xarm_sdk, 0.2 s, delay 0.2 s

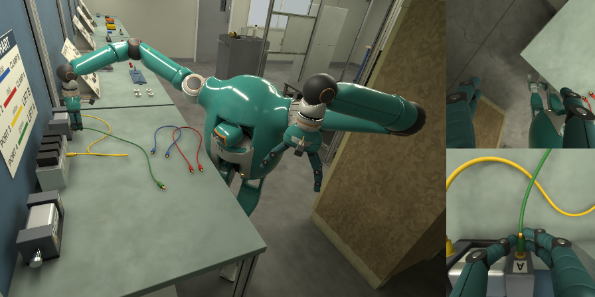R 344 -650 59, 1 -1 -100, 60 80 -1, 8, tips 0 -13 145, 12 11 146, -12 12 146. L 398 269 244, 0 0 -100, 0 -100 0, 126, tips 0 75 145, 12 -74 147, -12 -74 147. Base. Camera 963 285 629, -79 -31 -53, -43 90 12
right.set_servo_cartesian([343.8, -649.8, 58.6, -179.6, 0.7, 143.2])
right.set_gripper_position(52)
right.move_thumb(0.0, -13.2, 144.6)
right.move_index(11.5, 10.7, 146.2)
right.move_middle(-11.5, 12.4, 146.5)
left.set_servo_cartesian([398.0, 269.1, 244.2, 180.0, -0.1, 0.1])
left.set_gripper_position(850)
left.move_thumb(0.0, 75.1, 145.4)
left.move_index(11.5, -74.1, 146.5)
left.move_middle(-11.5, -74.1, 146.5)
base.move(0.0, 0.0, 0.0)

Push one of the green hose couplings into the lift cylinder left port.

right.set_servo_cartesian([354.1, -658.3, 58.8, -180.0, 1.1, 143.2])
right.set_gripper_position(0)
right.move_thumb(0.0, 8.3, 133.6)
right.move_index(11.5, -5.7, 138.7)
right.move_middle(-11.5, -5.5, 138.8)
left.set_servo_cartesian([398.5, 268.8, 244.1, 180.0, -0.1, 0.1])
